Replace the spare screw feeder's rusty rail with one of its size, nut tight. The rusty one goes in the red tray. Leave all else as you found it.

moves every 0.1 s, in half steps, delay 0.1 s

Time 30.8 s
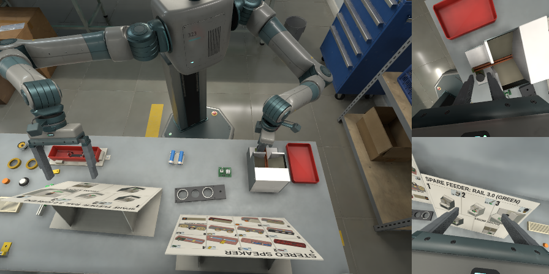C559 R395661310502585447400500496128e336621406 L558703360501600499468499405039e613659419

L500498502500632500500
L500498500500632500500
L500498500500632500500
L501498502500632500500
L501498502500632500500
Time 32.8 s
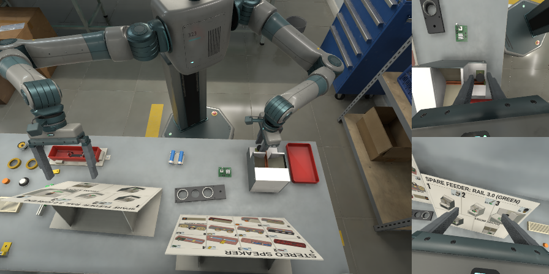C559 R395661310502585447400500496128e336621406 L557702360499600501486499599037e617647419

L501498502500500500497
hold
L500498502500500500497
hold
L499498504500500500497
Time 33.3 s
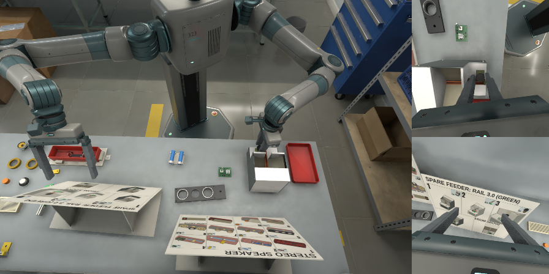C559 R395661310502585447400500496128e336621406 L557702360499600501486499599030e617647419

hold
L501498502500500500497
hold
L501498504500500500497
hold
L501498502500500500497
L501498502500500500497
L501498502500500500497
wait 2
L501498502500484500500
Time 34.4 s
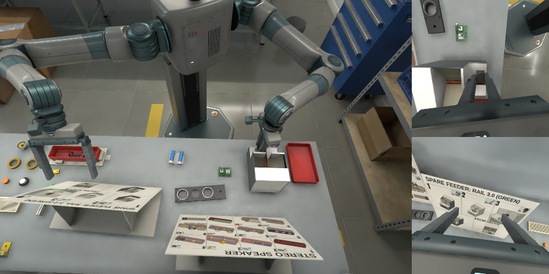C559 R395661310502585447400500496128e336621406 L557702360499600501486499599025e617647419

L501498502500446500500
L501498502500408500500
L501498502500382500500
L501498502500372500500
L501498502500370500500
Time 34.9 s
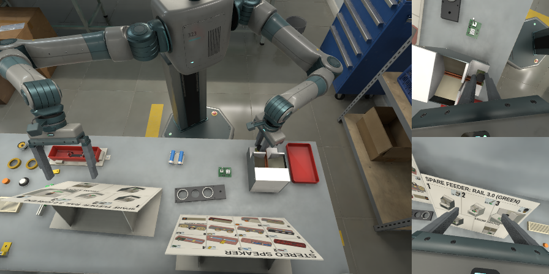C559 R395661310502585447400500496128e336621406 L557702360499600500449499586025e617649419

L501498502500370500500
L501498502500370500500
L501498502500368500500
L501498504500368500500
L501498504500368500500
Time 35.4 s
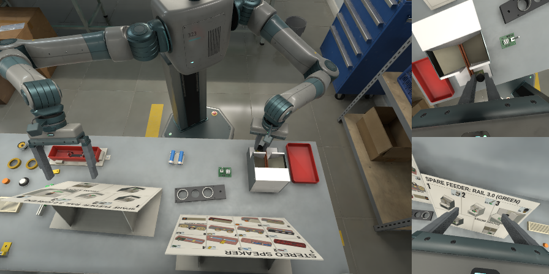C559 R395661310502585447400500496128e336621406 L557702359499600499401499511025e616654420

L501498504500370500500
L501498504500370500500
L501498502500370500500
L501498502500368500500
L501498502500368502500
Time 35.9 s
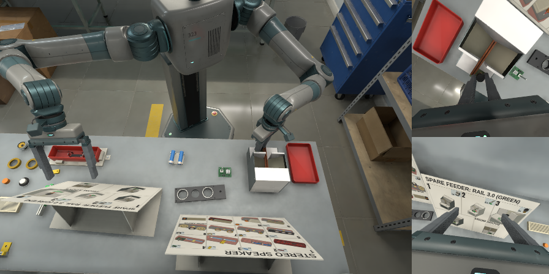C559 R395661310502585447400500496128e336621406 L558702360500600499431499428025e613659420

L501498502500368502500
L501498502500384502500
L500498502500422500500
hold
hold
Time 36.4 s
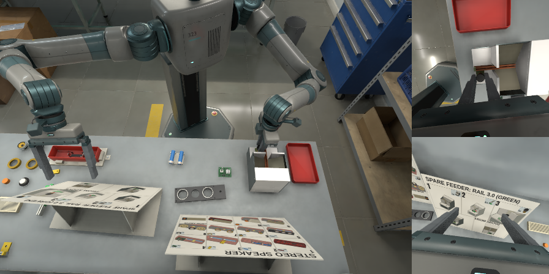C559 R395661310502585447400500496128e336621406 L558702360501600499509499400025e610666419

hold
hold
L501496502
L501494502e507484498
Le507482498
hold
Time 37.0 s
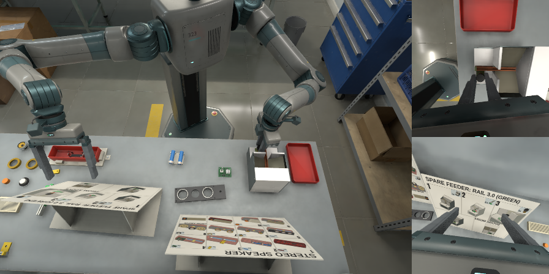C559 R395661310502585447400500496128e336621406 L558702360501600499514499401025e610666419

hold
hold
L501498502500500500514
hold
hold
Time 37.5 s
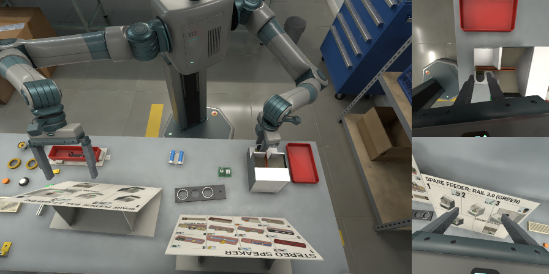C559 R395661310502585447400500496128e336621406 L558702360501600499514499401039e611664419

L499500504
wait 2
L501498502500512500500
L501498502500550500500
L501498502500590500500
L500500502498618500500
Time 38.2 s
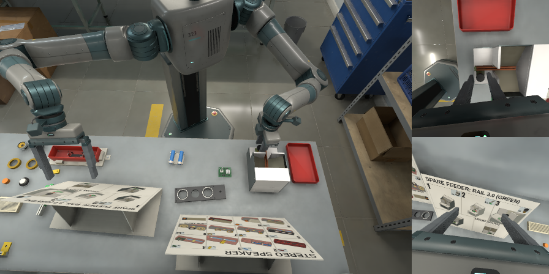C559 R395661310502585447400500496128e336621406 L558702360501600500507500400039e611664419

L500498502498628500500
L499498504500630500500
L499498504500632500500
L500498502500632500500
L500500502500632502500
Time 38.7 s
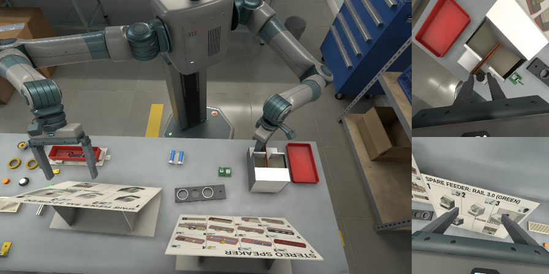C559 R395661310502585447400500496128e336621406 L558702360500600499428499430039e614658420

L501498502500632502500
L501498502500632500500
L501498502500634500500
L500498502500634500500
L500498502500632500500
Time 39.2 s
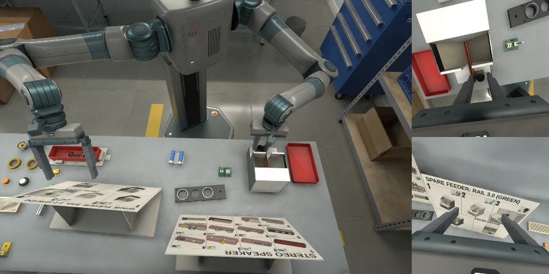C559 R395661310502585447400500496128e336621406 L557702360499600499401499517039e616654420

L499498504498632500500
L499498504498632500500
L501498502498632501500
L501498502500614500500
L501500502500574500500
